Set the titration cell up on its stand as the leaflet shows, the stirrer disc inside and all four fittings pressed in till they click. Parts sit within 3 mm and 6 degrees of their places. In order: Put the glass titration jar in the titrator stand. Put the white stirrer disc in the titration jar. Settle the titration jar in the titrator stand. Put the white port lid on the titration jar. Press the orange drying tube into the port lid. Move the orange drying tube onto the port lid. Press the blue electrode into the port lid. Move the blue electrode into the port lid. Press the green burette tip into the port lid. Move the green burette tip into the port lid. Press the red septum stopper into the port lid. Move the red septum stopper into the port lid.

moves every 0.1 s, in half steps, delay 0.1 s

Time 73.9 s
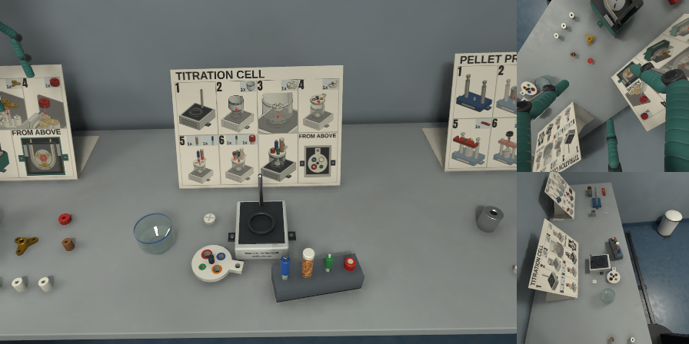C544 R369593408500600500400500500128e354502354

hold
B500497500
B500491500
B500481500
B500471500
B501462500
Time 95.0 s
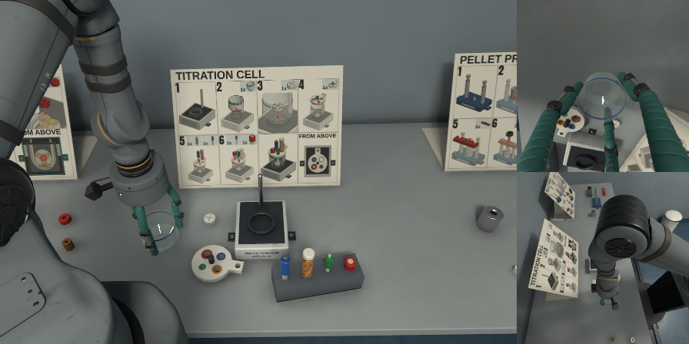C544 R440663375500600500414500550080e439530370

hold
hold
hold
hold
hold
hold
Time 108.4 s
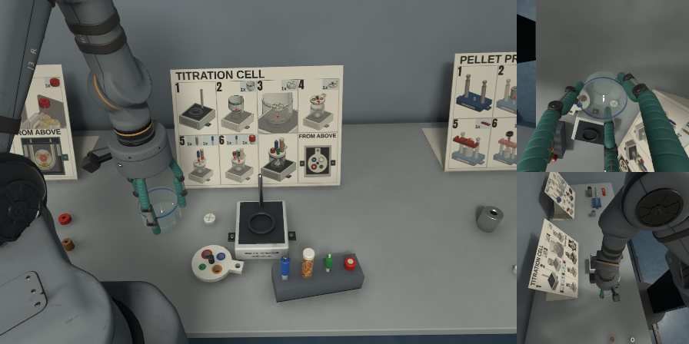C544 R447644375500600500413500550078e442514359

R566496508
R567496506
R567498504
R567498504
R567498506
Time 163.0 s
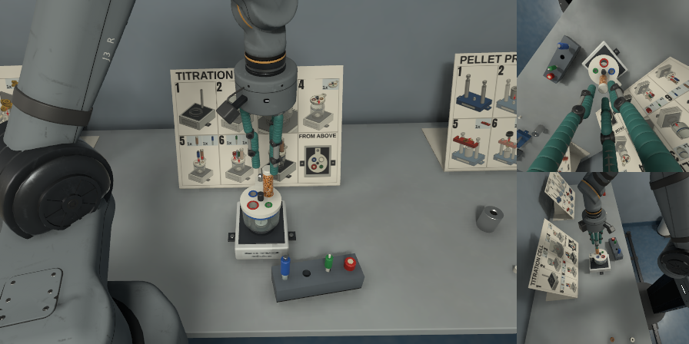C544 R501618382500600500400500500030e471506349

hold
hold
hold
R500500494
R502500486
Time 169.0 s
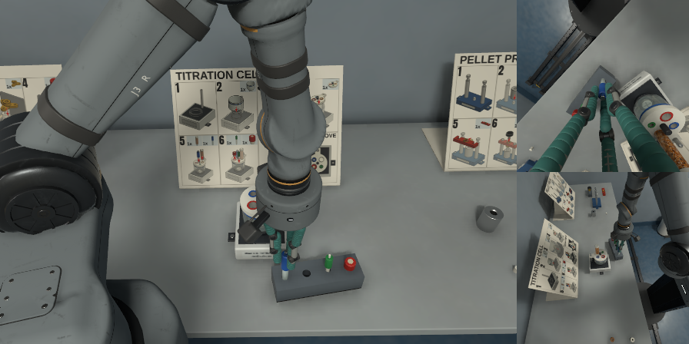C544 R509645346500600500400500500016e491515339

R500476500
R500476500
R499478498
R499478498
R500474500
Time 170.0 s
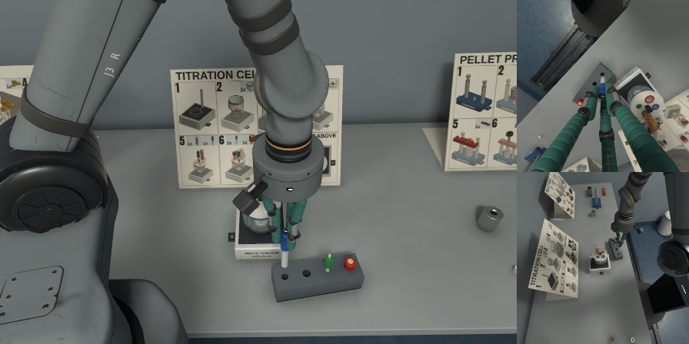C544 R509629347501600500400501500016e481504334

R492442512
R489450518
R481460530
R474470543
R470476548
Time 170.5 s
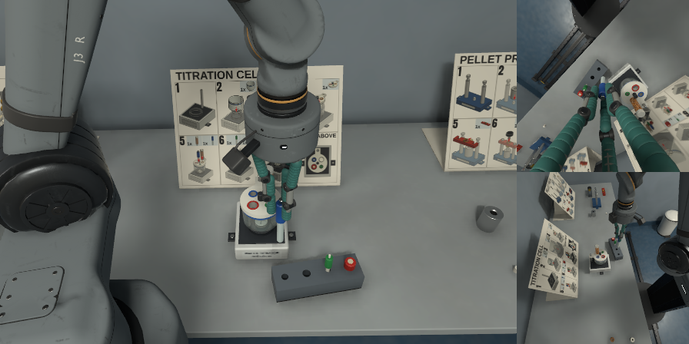C544 R506614351500600500400500500016e469498332

R472478550
R470478550
R472480550
R477488556
R482498559
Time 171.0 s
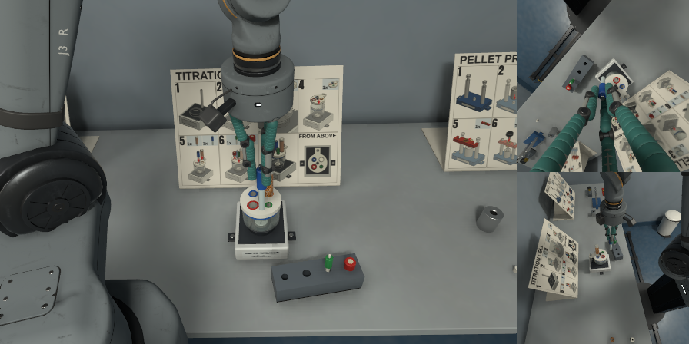C544 R498608365501600499400501500016e462498335

R487504563
R490506561
R491508549
R493510535
R497516518
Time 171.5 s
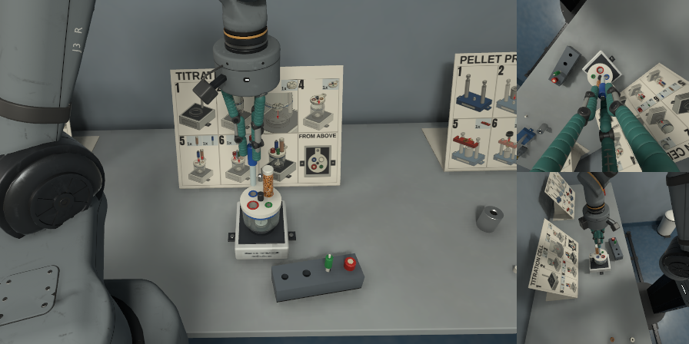C544 R494609380500600499400500500016e463501344

R498520506502500501500
R500520500
R501516498
R501512498
R500506500
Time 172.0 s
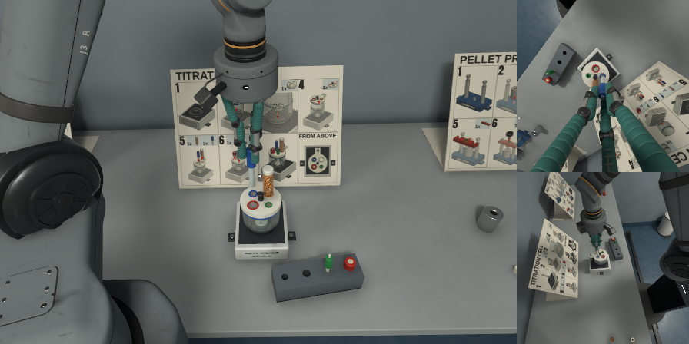C544 R493613383500600500400500500016e464503347

hold
hold
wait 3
R500502500
hold
R500504500
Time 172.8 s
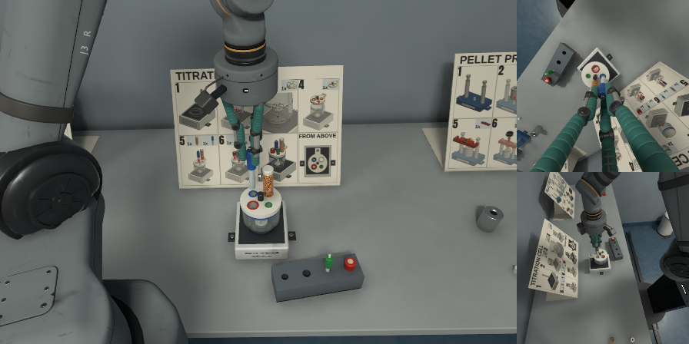C544 R493614383500600500400500500016e465504347

R500506500
R500508500
R500508500
R502506501
R502504501
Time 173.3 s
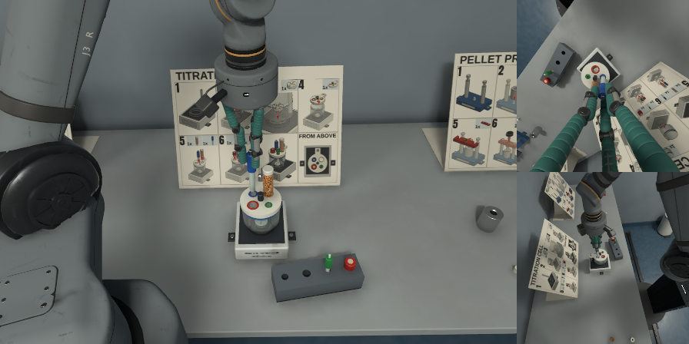C544 R493616383500600500400500500016e465504348

hold
hold
R500500500
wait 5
R500502500
R500504500
R500506500
R500506500
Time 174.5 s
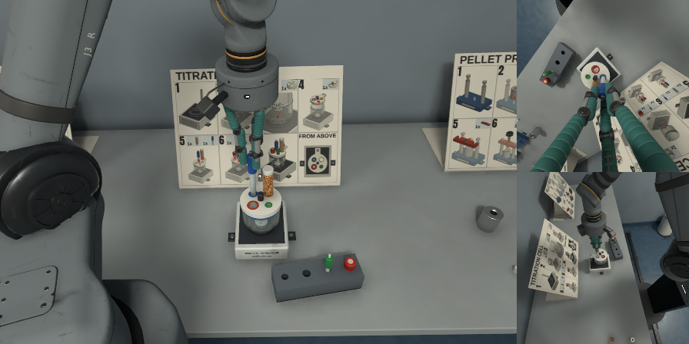C544 R494617383500600500400500500016e466505348

R501506498
R499506498
R498506499
R500506500
R502506501
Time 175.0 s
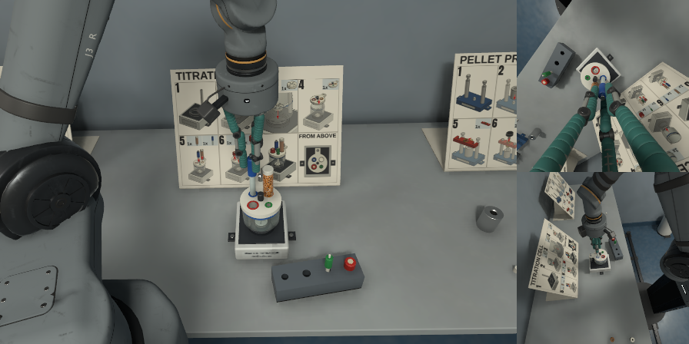C544 R494619382500600500400500500016e466505349

R500504500
R500502500
hold
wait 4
R500502500
hold
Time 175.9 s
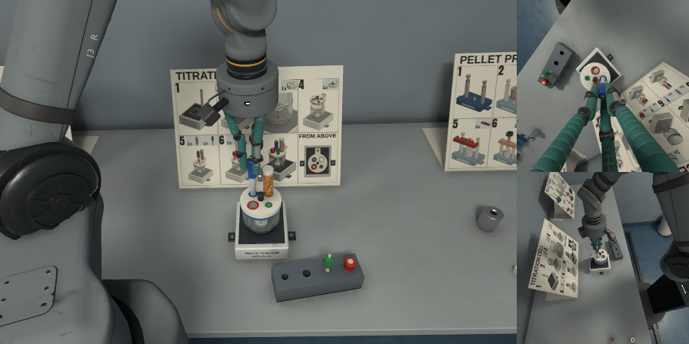C544 R494620382500600500400500500016e467506349

R499506502
R499510502
R500512500
R500512500
R500512500
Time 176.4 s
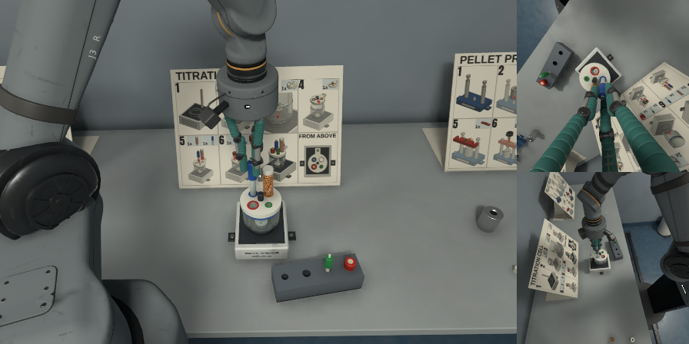C544 R494622383500600500400500500016e467507351

R500512500
R500512500
R498514499
R500514500
R500512500
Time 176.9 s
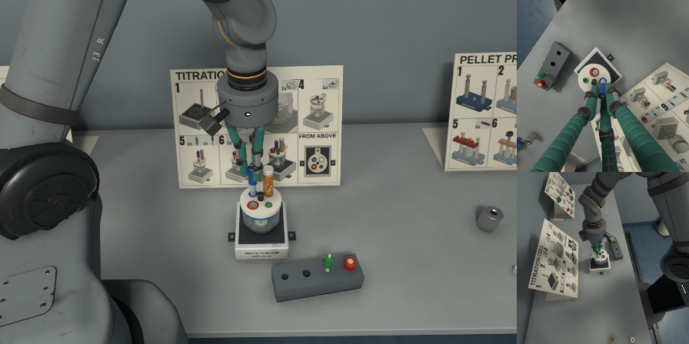C544 R493626383500600500400500500016e468509352

R500512500
R500512500
R500512500
R500512500
R500512500
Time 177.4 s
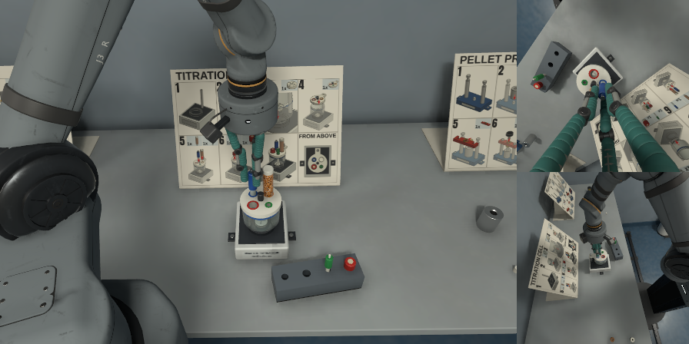C544 R493629383500600500400500500016e469510353

R500510500
R498506499
hold
R500500500
hold
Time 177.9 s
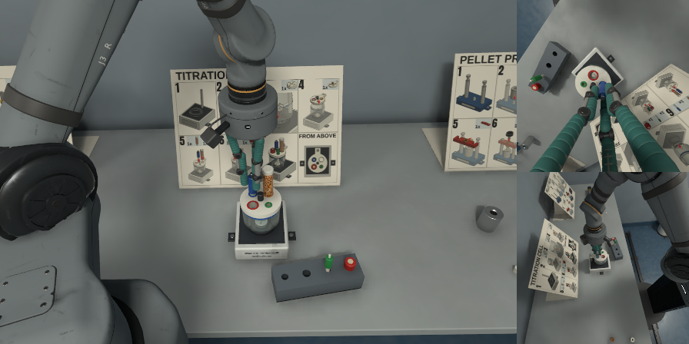C544 R493631383500600500400500500016e470511354

hold
hold
R500500500
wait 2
R500502500
hold
R500502500
R500504500
R500506500
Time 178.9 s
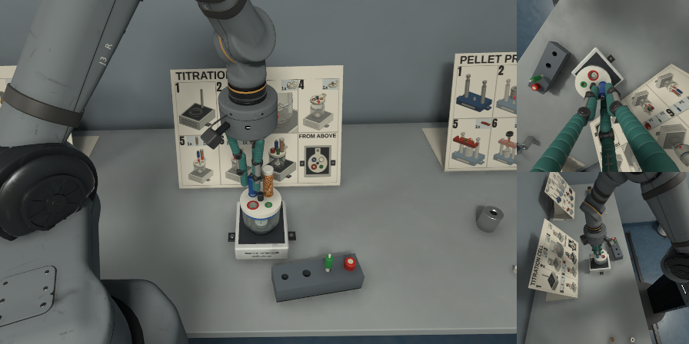C544 R493632383500600500400500500016e470512354

R500506500
R500506500
R500506500
R500508500
R500510500
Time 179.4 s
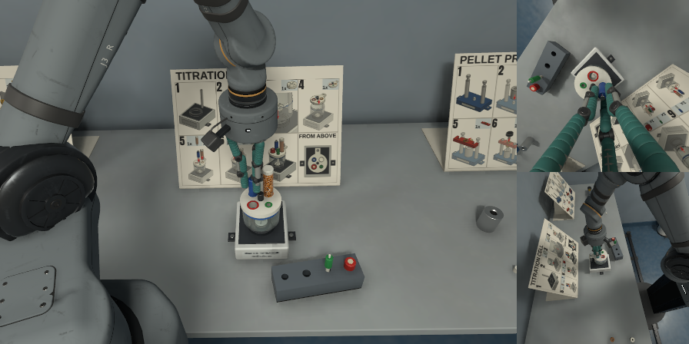C544 R493633383500600500400500500016e471512355

R500512500
hold
R500514500
hold
hold
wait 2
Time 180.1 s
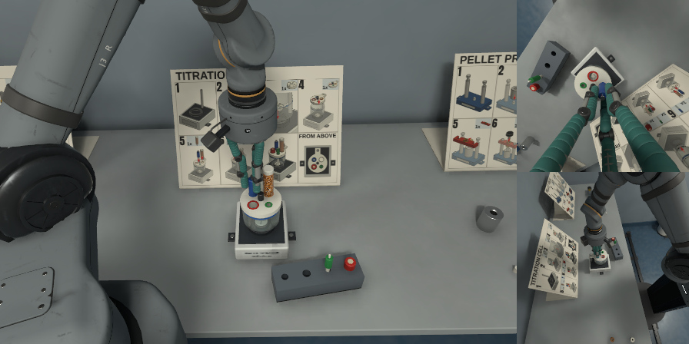C544 R493633383500600500400500500016e471512355

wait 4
R500512500
R500510500
R500508500
R500506500
R500502500
hold
R500500500
R500498500
hold
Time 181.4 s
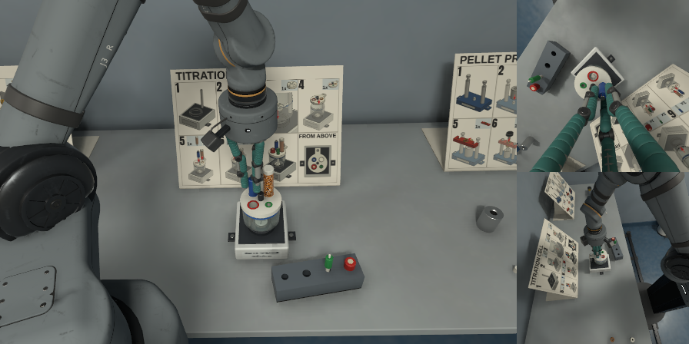C544 R493633383500600500400500500016e471512355

R502498501
hold
hold
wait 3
R501496498
hold
